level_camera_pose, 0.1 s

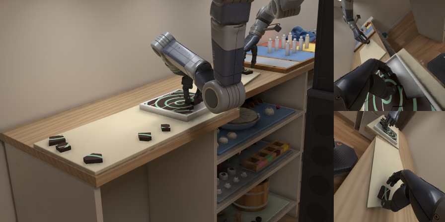R 335 488 1910, -2 100 0, -83 -1 -56, 48, tips 15 16 125, 23 78 126, 6 78 125, -10 40 66, -21 39 59. L 74 483 1469, 1 100 1, -70 1 -71, 30, tips 15 -24 125, 24 -69 125, 6 -68 125, -10 -43 56, -22 -41 51. Base. Camera 532, -1 34 94, 100 4 0
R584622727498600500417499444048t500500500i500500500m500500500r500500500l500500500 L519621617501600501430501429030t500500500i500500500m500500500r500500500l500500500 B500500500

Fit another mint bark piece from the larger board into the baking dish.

L519621617501600501430501429015t501490498i499505499m500504499l501501501
